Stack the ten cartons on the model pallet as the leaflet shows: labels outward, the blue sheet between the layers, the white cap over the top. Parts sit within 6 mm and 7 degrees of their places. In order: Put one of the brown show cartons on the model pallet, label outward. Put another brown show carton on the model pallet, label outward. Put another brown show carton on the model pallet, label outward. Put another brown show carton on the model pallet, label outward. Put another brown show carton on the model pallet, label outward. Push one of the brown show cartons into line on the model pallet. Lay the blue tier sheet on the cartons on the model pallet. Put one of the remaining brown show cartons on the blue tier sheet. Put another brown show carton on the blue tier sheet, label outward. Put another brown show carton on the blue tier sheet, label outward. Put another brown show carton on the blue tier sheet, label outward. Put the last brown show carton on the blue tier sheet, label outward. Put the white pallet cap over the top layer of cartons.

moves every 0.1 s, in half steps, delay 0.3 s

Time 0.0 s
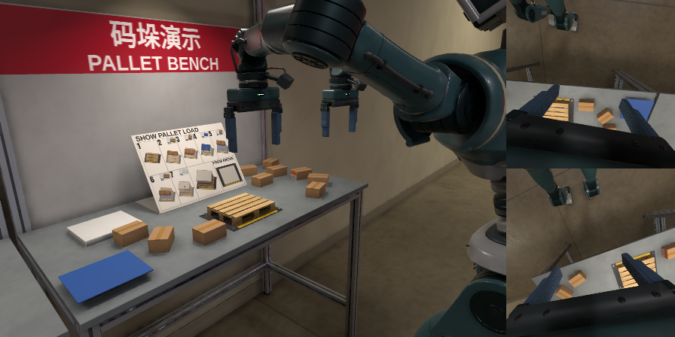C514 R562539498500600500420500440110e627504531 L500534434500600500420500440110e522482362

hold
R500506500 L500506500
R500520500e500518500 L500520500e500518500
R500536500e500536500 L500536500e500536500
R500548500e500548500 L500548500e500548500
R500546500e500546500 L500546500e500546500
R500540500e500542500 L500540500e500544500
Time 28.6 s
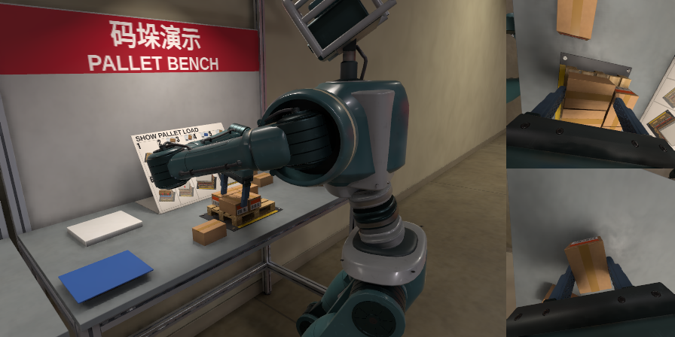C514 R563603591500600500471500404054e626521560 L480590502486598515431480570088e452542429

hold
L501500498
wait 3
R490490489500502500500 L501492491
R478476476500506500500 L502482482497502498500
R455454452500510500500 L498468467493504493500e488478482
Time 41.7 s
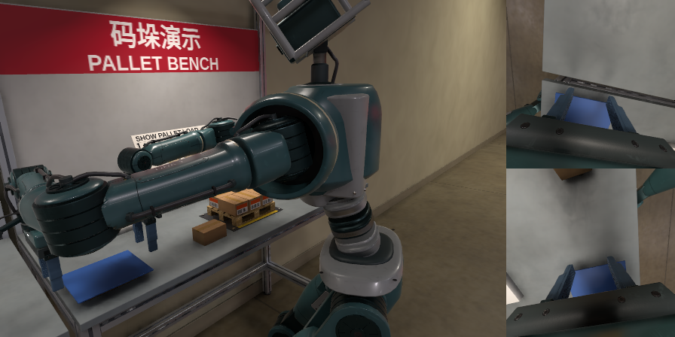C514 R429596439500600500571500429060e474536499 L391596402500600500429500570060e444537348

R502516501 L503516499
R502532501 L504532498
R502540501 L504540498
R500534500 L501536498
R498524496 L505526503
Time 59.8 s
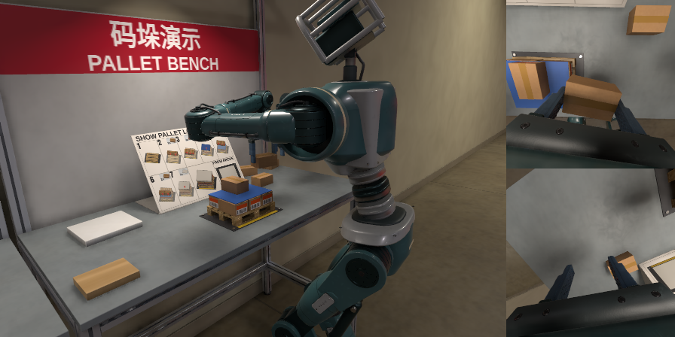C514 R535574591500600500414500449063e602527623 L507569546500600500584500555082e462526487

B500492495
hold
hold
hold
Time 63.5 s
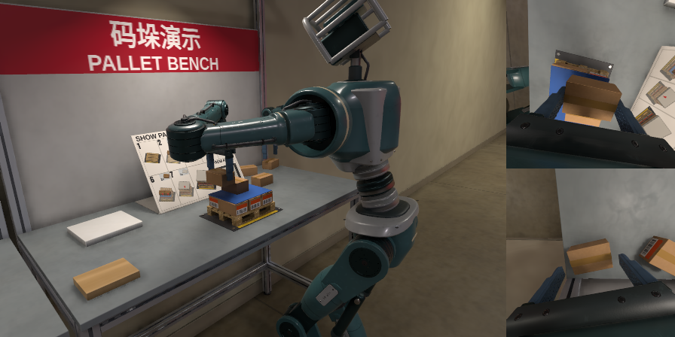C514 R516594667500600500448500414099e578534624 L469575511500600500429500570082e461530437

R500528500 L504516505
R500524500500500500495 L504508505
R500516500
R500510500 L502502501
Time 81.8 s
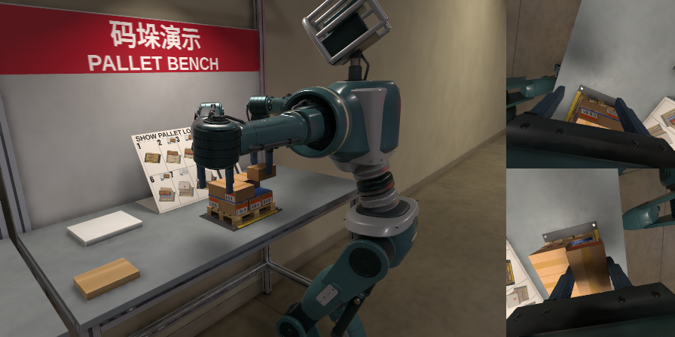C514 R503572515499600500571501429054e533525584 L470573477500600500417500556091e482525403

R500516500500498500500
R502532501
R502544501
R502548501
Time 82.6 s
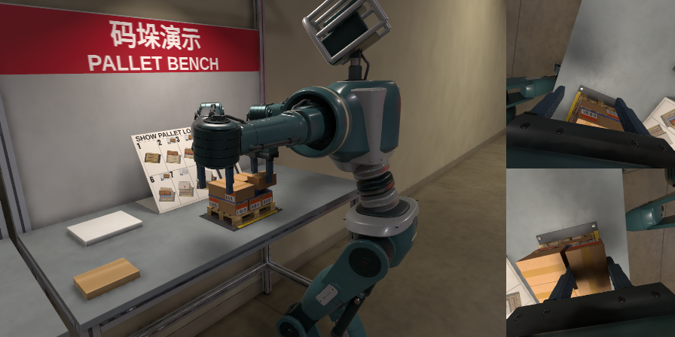C514 R503580515500600500571500430054e533530584 L470573477500600500417500556091e482525403

R497502498
R498500499500500500514
R500500500500500500506
hold
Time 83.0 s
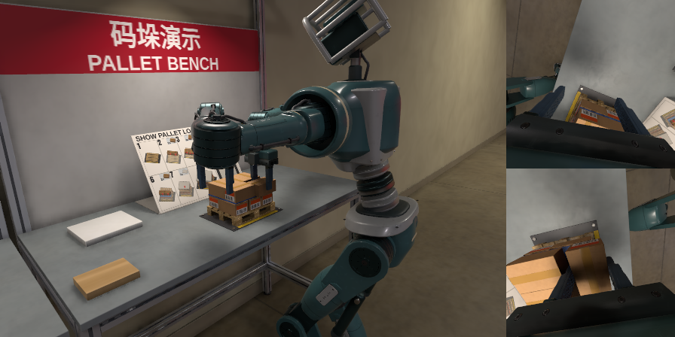C514 R503584514500600500571500430054e533532583 L470573477500600500417500556091e482525403

R500500500
hold
hold
R500498500502500501500
R501488498511500509500
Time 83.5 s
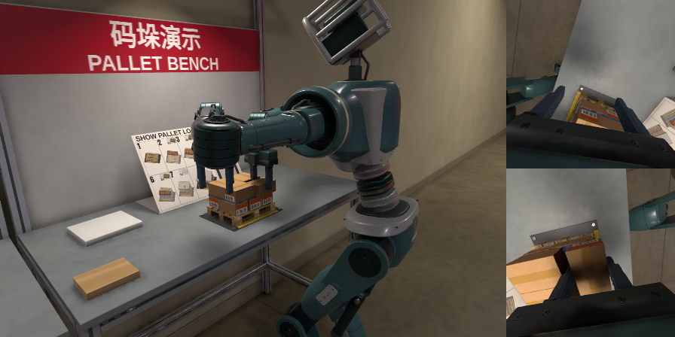C514 R503584514500600500571500430060e533532583 L470573477500600500417500556091e482525403

R501476498518500519500
R501476498524500525500
R501484503526500526500
R493492507520500518500
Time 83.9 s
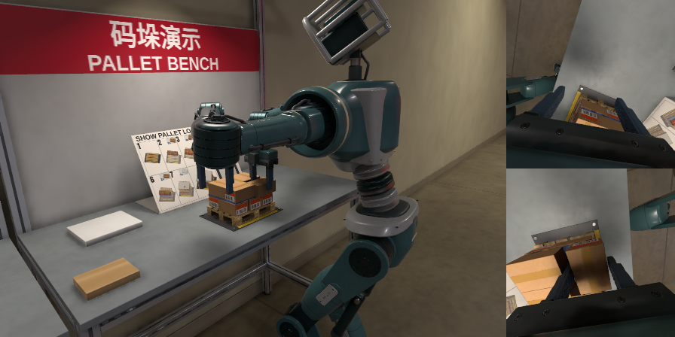C514 R503584514498600502571503430060e532530582 L470573477500600500417500556091e482525403

R486496515
R482500520502500501500
R485500516
hold
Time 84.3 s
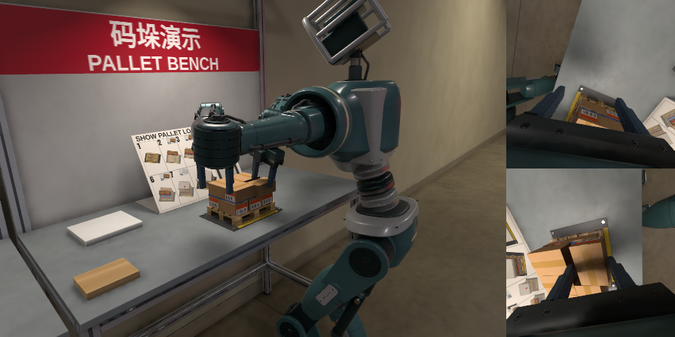C514 R502580514481596518569526432060e530524578 L470573477500600500417500556091e482525403

hold
R500500500
hold
R500498500498500499500
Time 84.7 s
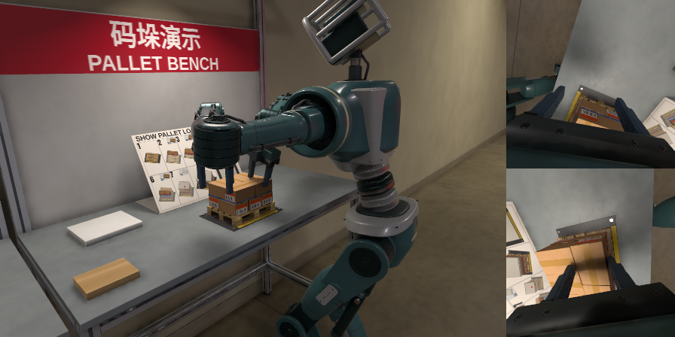C514 R500580517481596519569527433060e531523579 L470573477500600500417500556091e482525403

R505484496489500488500
R508470491477500477500
R508470491473500472500
R507478493476500475500
R505490496485500486500e503502509
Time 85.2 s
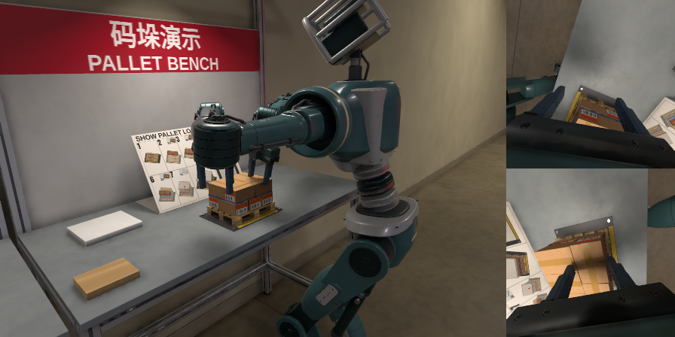C514 R500578517486598514570520431060e531524580 L470573477500600500417500556091e482525403

Re502496504
hold
R500500500
hold
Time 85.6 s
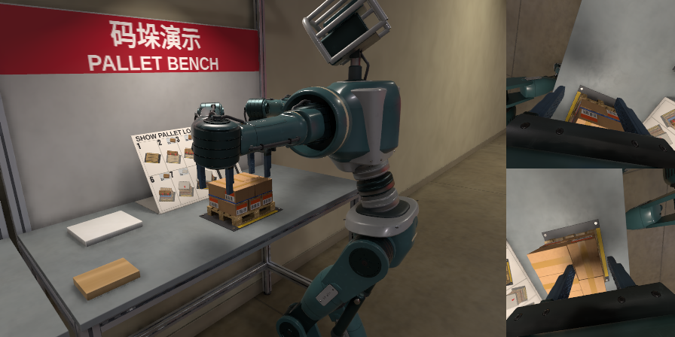C514 R501574515500600500571500430060e533526584 L470573477500600500417500556091e482525403

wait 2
B500502500
B501505499
B501508498
B501511498
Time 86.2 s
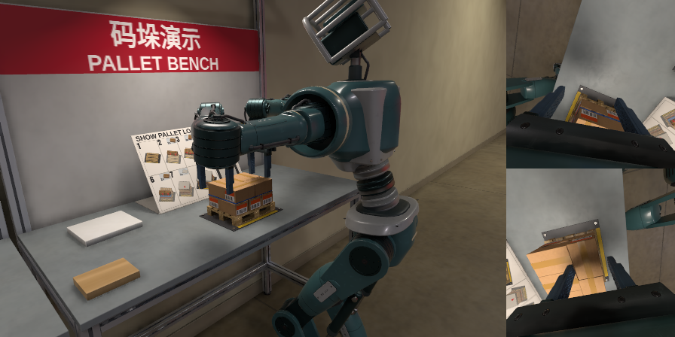C514 R501574515500600500571500430060e533526584 L470573477500600500417500556091e482525403

B502515497
B503518497
B503521496
B503523496
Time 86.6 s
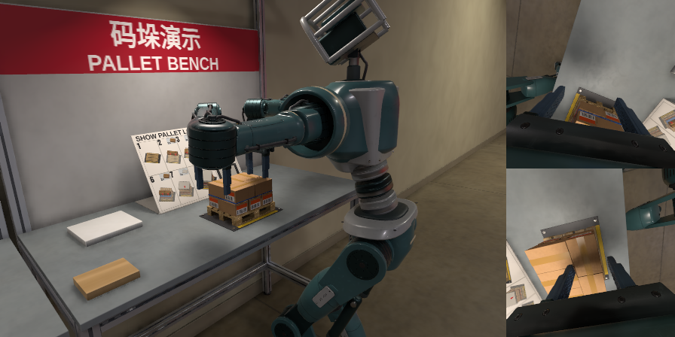C514 R499574513499600500571500430060e530526581 L467573475500600500417500556091e478525400

B503526495
B504529494
B504532493
B504533493
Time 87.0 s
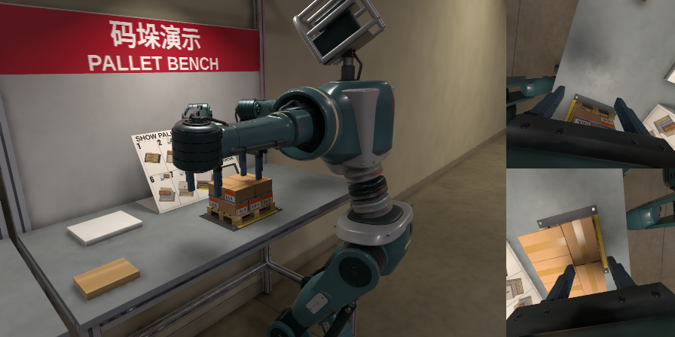C514 R494574509499600500570500429060e526526576 L461573470500600500418500557091e472525396

B505535493
B505537493
B505539493
B505539493
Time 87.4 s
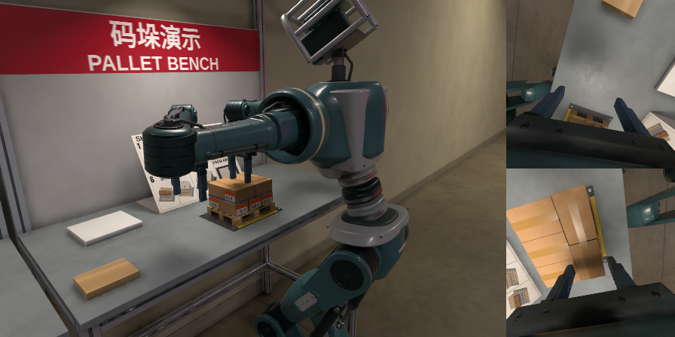C514 R485574501500600500569500428060e518526568 L452573463500600500419500559091e462525389

B506540492
B506541492
B506542492
B505541492
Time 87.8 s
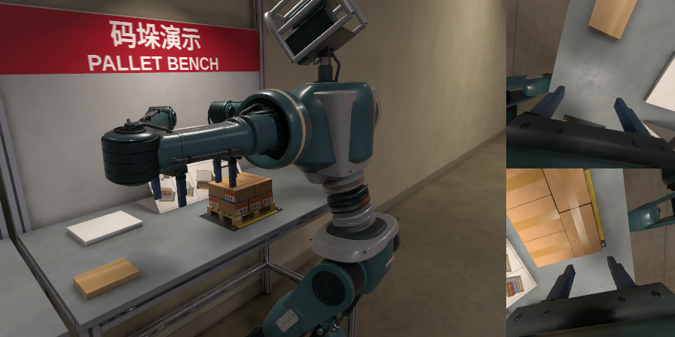C514 R474574491500600500568500426060e509526558 L440573454500600500420500560091e448525380

B505541492
B505540492
B506540492
B505539492
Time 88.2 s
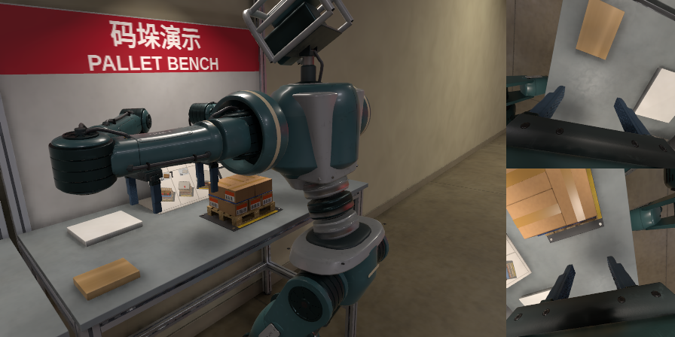C514 R460574480500600500566500424060e495526545 L425573444500600500422500562091e430525369

B505537493
B505535493
B505534493
B504532494
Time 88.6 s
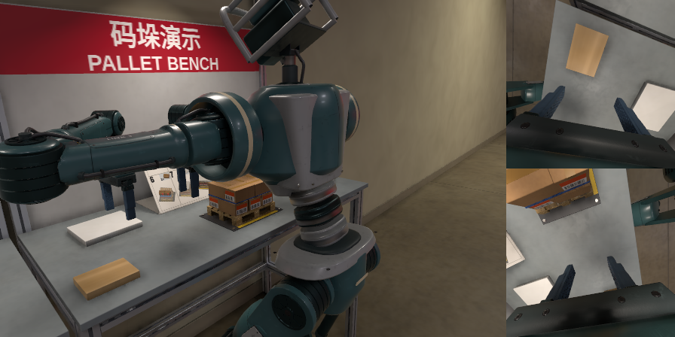C514 R449574473500600500564500423060e487526537 L414573437500600500423500564091e419525363

B504530495
B503527495
B503524495
B503521495
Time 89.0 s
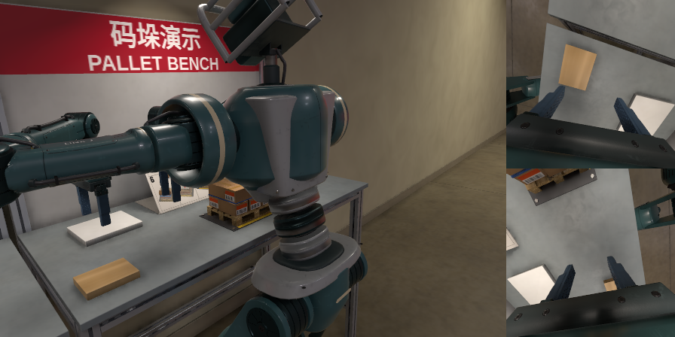C514 R439574465500600500562500422060e478526529 L403573430500600500424500565091e406525356

B503518496
B502515497
B501512498
B501509499
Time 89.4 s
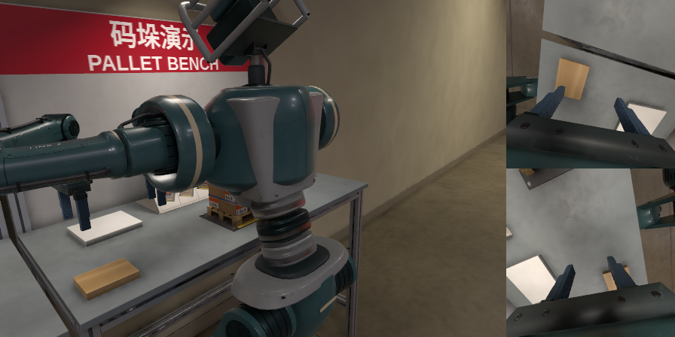C514 R430574459500600500561500421060e470526522 L394573425500600500425500567091e395525350

B501505499
hold
hold
hold
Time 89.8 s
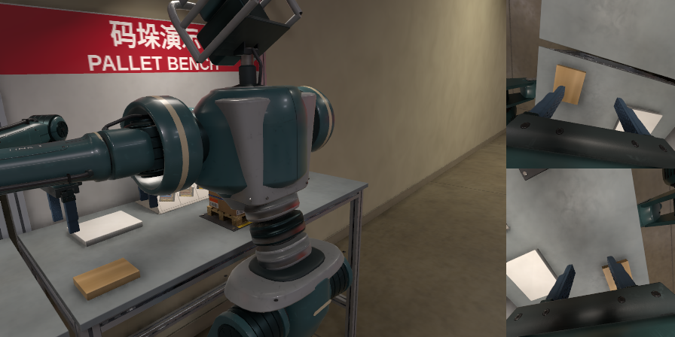C514 R427574456500600500561500421060e467526520 L390573422500600500426500567091e391525348

hold
R499500502 L499500502500500500469
R493500514500498500500 L492502512
R481504533 L481504528
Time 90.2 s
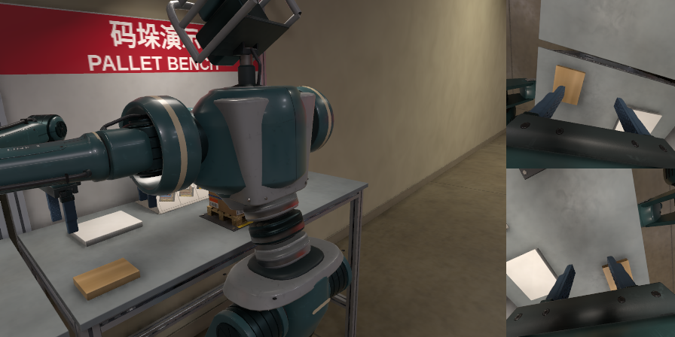C514 R427574456500600500561500421060e467526520 L390573423500600500426500567091e391525348

R466514563500496500500 L465514556
R450526591500492500500 L450526580
R439542615500488500500 L438542598
R433556624500488500500 L430556607
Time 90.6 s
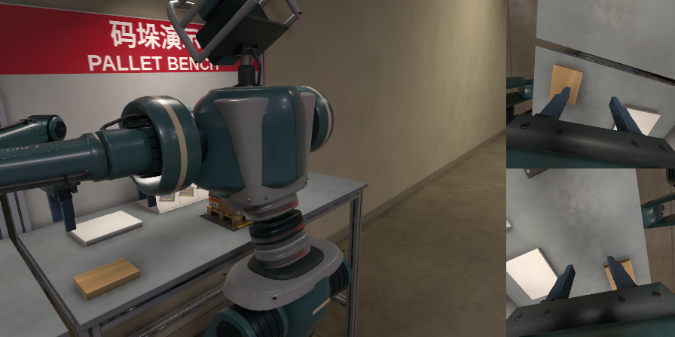C514 R425574459499600500562500421060e468526521 L388574425500600500426500567068e389525351

R431564627500488500500 L428566610e463528612
R431566627500488500500 L429570611
R435560620502490501500e494516491 L432564604
R441552608502492501500 L441556590
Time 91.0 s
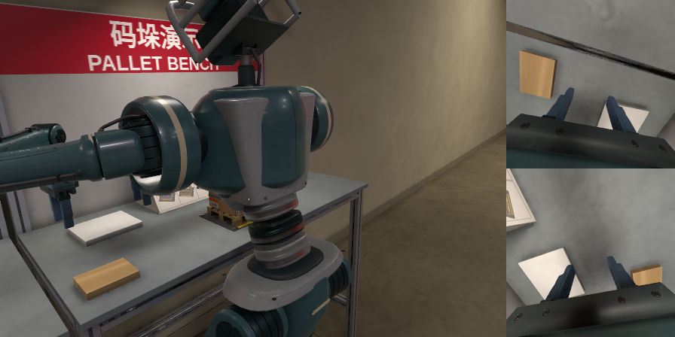C514 R412584484500600500568500426060e473532527 L374583447500600500426501567060e378532375

R455536576501492503500 L456538567
R472524546 L473524542
R485510519 L487510520
R493502507502500501500
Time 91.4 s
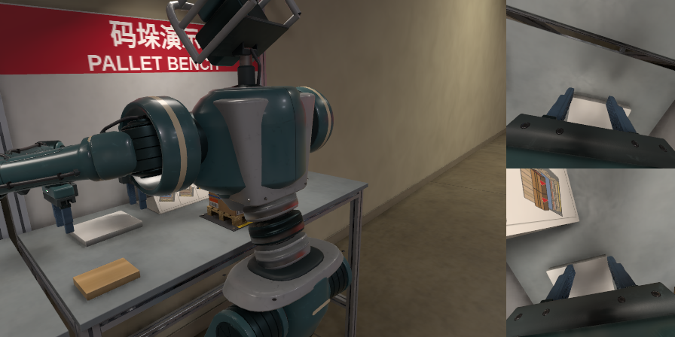C514 R399595508501600500573499431060e471535524 L362596467500600499426501567060e375538395

hold
hold
R501516498 L499518502
R500532500 L499534502
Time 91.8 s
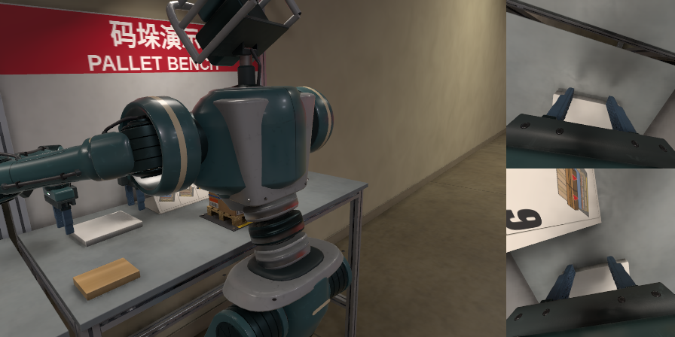C514 R396598512500600500574500433060e470536523 L359598471500600500426500567060e375538398

R500540500 L499542502500502500500
R498534499 L499536502
R496524495 L504526505
R494514491 L506512509
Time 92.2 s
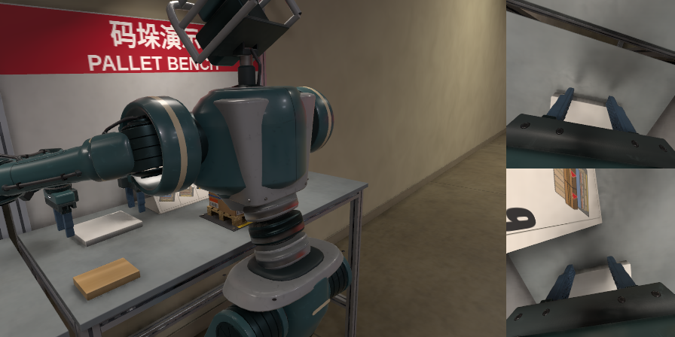C514 R396602513500600500574500433060e470539522 L359602471500600500426500567060e376541398

R490506489 L510504511
R489502488 L511500512
R489500488 L511500512
R492500490 L511500509
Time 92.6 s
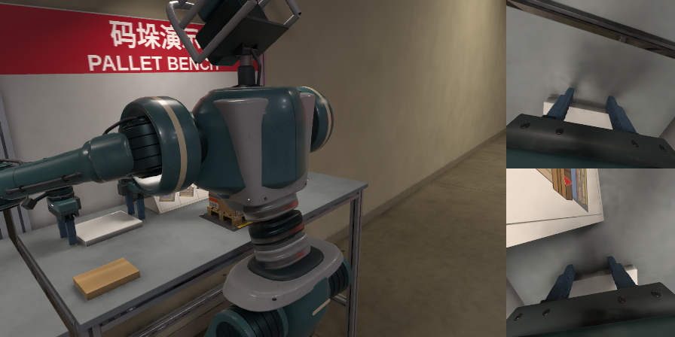C514 R395606511500600500574500432060e469541519 L360607472500600500426500568060e376542400

R492500490 L509500508
hold
hold
R502488489 L518490509
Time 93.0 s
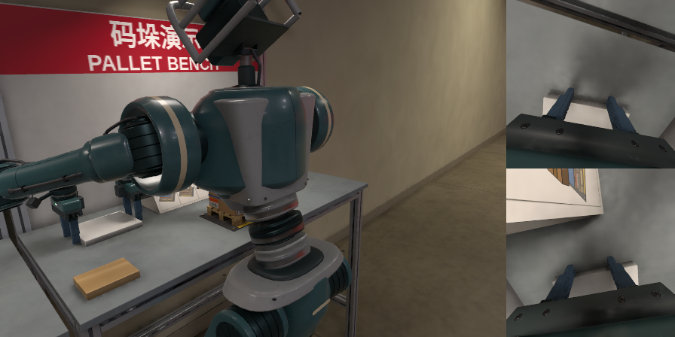C514 R394606510501600501574500432060e468541517 L361607473499600499426500567060e376542401

R512474489 L528476509
R530450486e529472550 L545450508e494478494
R549428487498502503500 L564428508e494470494
R571414489 L586414511e495470497
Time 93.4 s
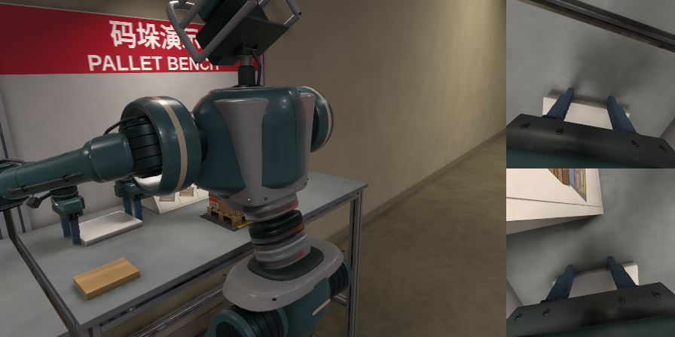C514 R395605510501600501574500432060e469540520 L362606474499600499426500567060e376542401

R591410493 L603410515502502497500e496472507
R604412494 L616412516e497472519
R612414497 L624414519502502497500
R614428501 L626428523
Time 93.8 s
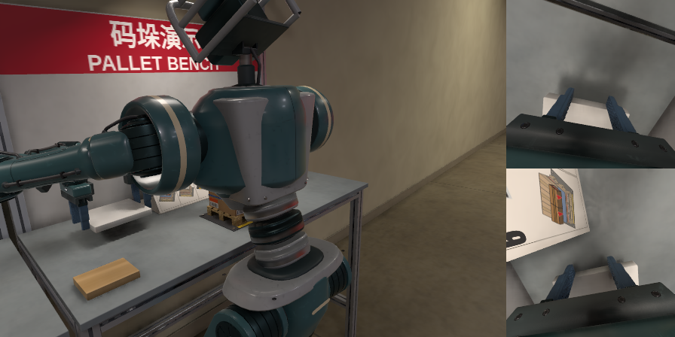C514 R408591510500600502573501432060e481531535 L374592474498600499426499568060e375536400

R615448504496502499500 L627448526502502497500
R615472506 L626470530
R615488511 L627486533
R614496515 L626496537
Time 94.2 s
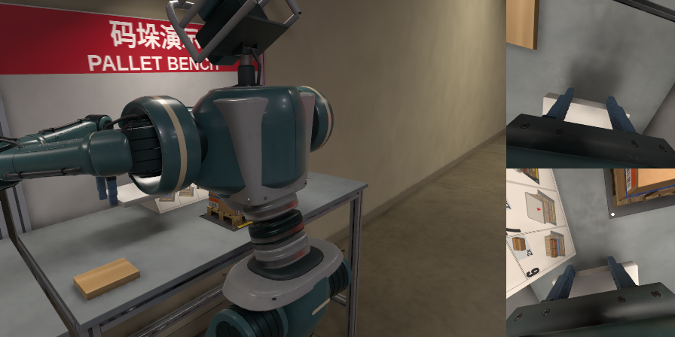C514 R428577512500600502573502431060e495526546 L395577476498600499427500568060e375532405

R614498520494500501500 L624498541505502496500e532496593
R612498523 L622498544
R609500526e628496502 L623496545
R608500528496500499500 L623498550
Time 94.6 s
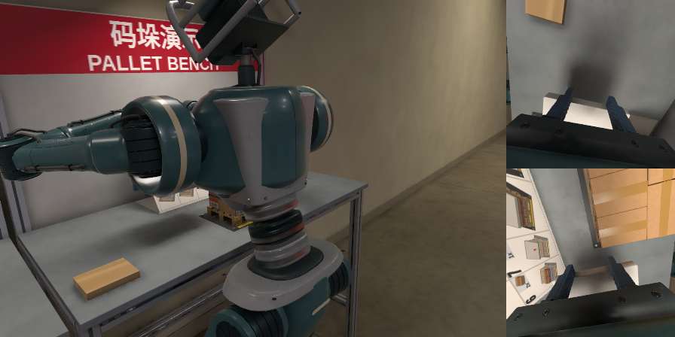C514 R453573516500600502572501431060e517526554 L419574481499600498428500569061e378532420

R606500531 L619496552
R601500533 L614498553
R589498532 L605496552506500499500
R572500526 L587498545
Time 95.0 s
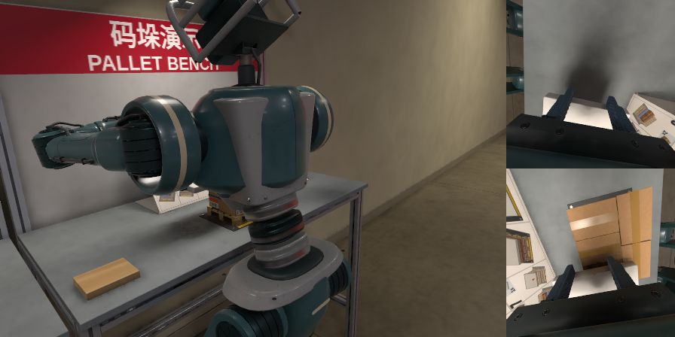C514 R479573525500600502571501430060e551525553 L445574489499600498428501570061e391531444

R555502519 L569500538
R534508510 L550506530505502496500
R519512503 L533510522
R507508497 L521508516
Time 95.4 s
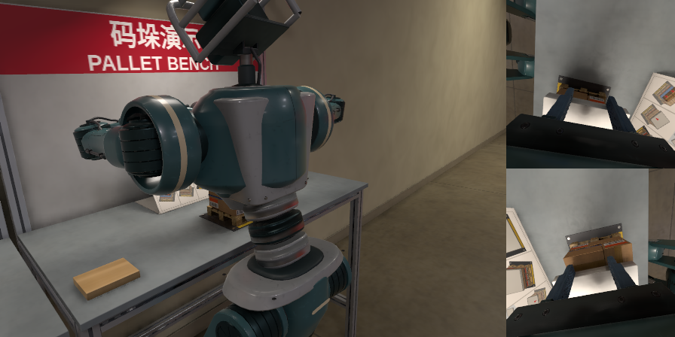C514 R497573533500600502571501430060e572525545 L463574497498600498428500570061e403530457

R498502492496500502500
L509498508
hold
R492502490
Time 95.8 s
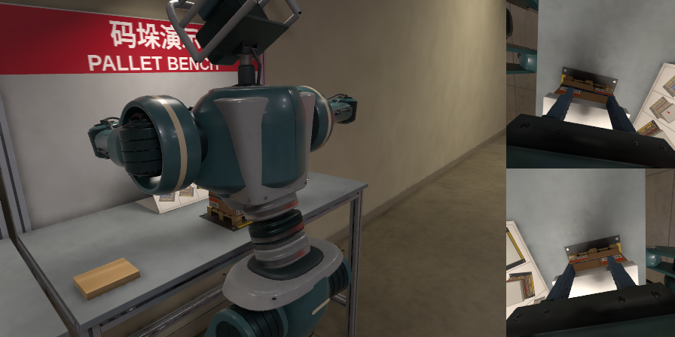C514 R502575535501600502571501430060e576525542 L467575500499600498429501570061e406531459

R493506488 L508502505
R494510487 L509508504
R494514487 L509512504
R493516488 L510514507
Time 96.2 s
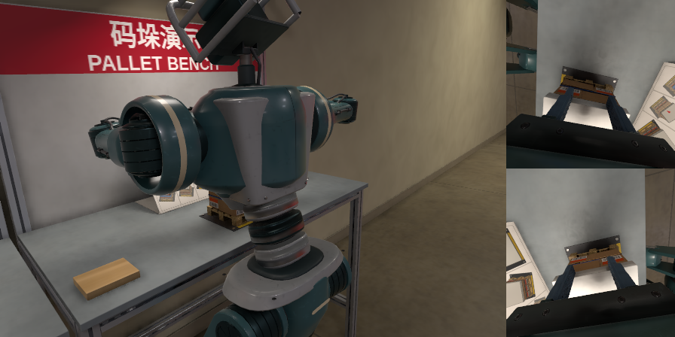C514 R502575535500600502571501429060e576525542 L467576500499600498429501570061e406531459

R492516490 L509514508
R492516490 L509514508
R492514490 L509512508
R492510490 L509510508
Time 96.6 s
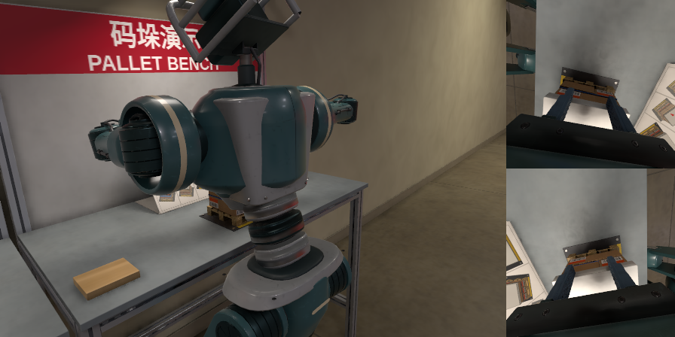C514 R502578535501600502571501429060e576525542 L467578499499600498429501570061e406532459

R492506490
L509502508
hold
hold
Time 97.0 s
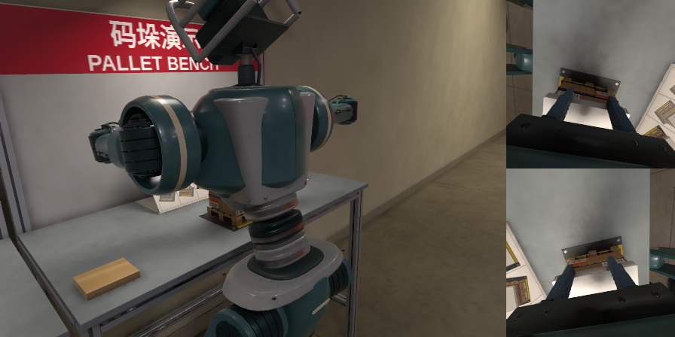C514 R502580535501600502571501430060e576526542 L467581500499600498429501570061e406534459

R496500495 L503500502
R503500499 L498498496
R508498505 L493498493
R512494510 L489492488
R516478508 L494478484
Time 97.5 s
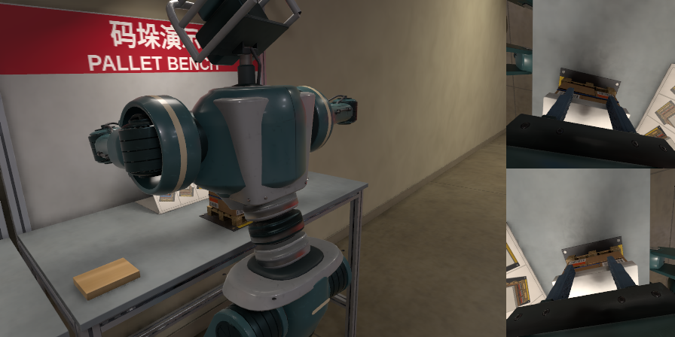C514 R502581535500600501571501430060e577526542 L467581499500600499429501570060e405534458

R522458500 L501458477
R539430492 L506430461e486438496
R555410488 L511410447
R565406488 L513406437e488400485
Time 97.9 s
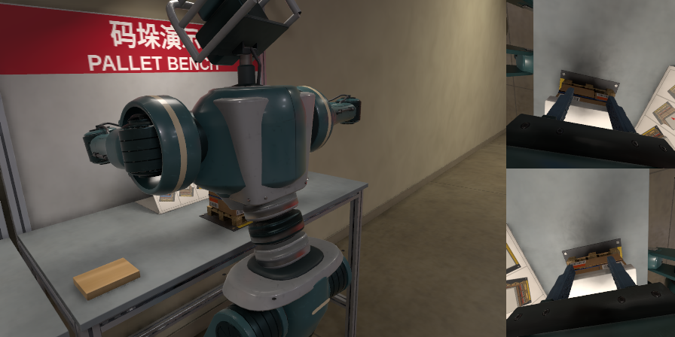C514 R505577536499600500571500430060e581525539 L466578497500600500429500571060e403532457

R563418488 L513420437e492412483
R546450492 L510450452e496446488
R530480494 L506480468e499484494
L502494487e498500499
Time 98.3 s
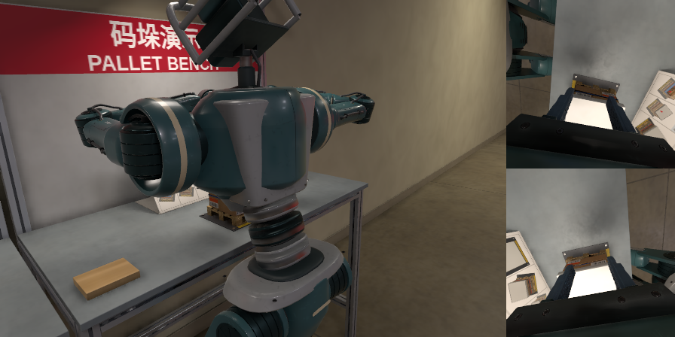C514 R516560534499600500571501430060e590523530 L468560486500600501429499570060e400514454

R506500499 Le500500500
R500500500
hold
hold
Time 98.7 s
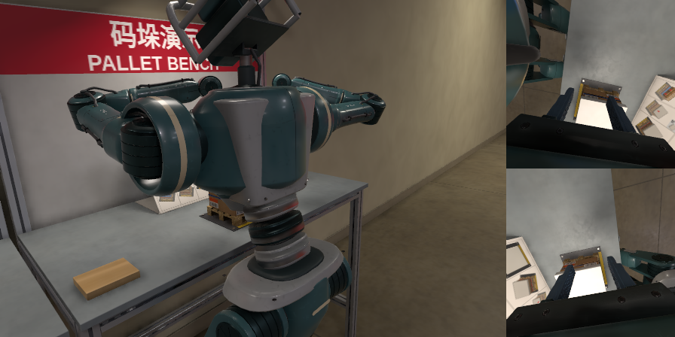C514 R521555533499600500571501430060e593524527 L469556480500600500429500570060e400512453

hold
R502500501
L502500501
hold
hold
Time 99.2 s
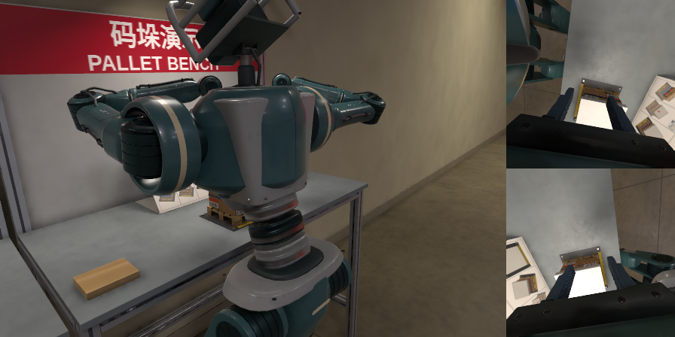C514 R521555533500600500571500430060e593524527 L469556480500600500429500571060e400512453

hold
hold
hold
hold
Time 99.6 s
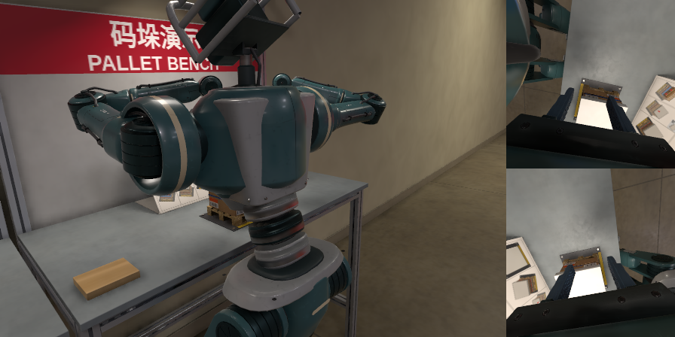C514 R522555533500600500571500430060e593524527 L470556480500600500429500570060e400512453

hold
hold
hold
hold
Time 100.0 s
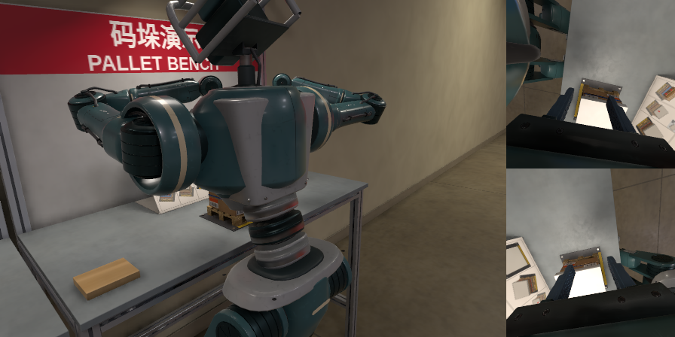C514 R522555533500600500571500430060e593524527 L470556480500600500429500570060e400512453

hold
hold
hold
hold
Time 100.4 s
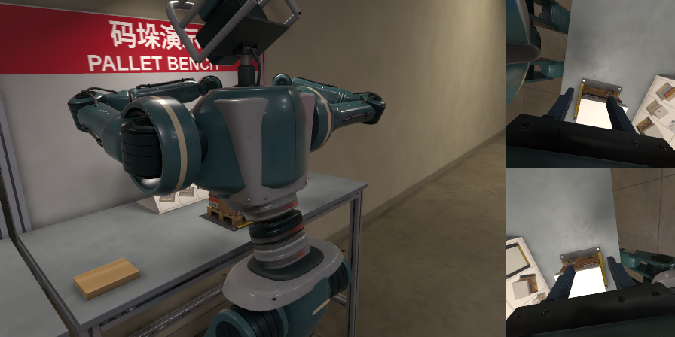C514 R522555533500600500571500430060e593524527 L470556480500600500429500571060e400512453

done
